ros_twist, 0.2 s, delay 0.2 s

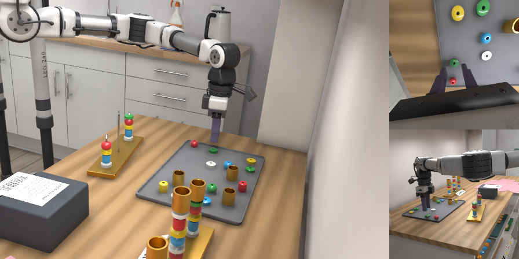R 749 242 58, 0 0 -100, 39 -92 0, 35. Base. Camera 1141 -587 436, -45 81 -37, 85 52 9

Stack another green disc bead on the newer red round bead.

twist: {linear: {x: 0.002, y: 0.001, z: -0.073}, angular: {x: 0.00, y: 0.00, z: 0.00}}
gripper: {position: 0.035}
cmd_vel: {linear: {x: 0.000, y: 0.000}, angular: {z: 0.00}}
